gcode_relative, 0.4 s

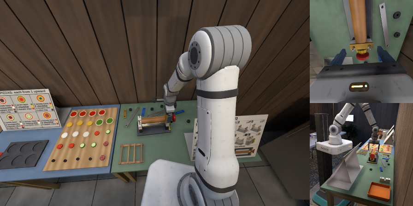R 463 175 161, 0 0 -100, 95 31 0, 98. Base. Camera 0 166 810, 64 13 -76, 20 -98 0

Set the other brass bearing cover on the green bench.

G91 G1 X0.1 Y-0.1 Z-23.3
